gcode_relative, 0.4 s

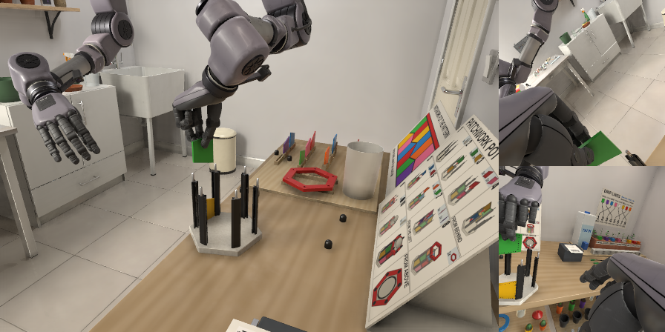R 350 12 183, -16 43 -89, 63 73 24, 96, tips 15 -12 123, 26 105 124, 5 106 125, -16 106 122, -40 102 103. L 261 233 209, -4 -8 -100, 28 96 -9, 0, tips 15 -39 124, 21 -53 126, 5 -53 125, -12 -43 56, -28 -40 51. Base. Camera 813 576 426, -85 -36 -39, -40 92 2

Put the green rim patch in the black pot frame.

T2 G91 G1 X0.5 Y0.9 Z-9.9
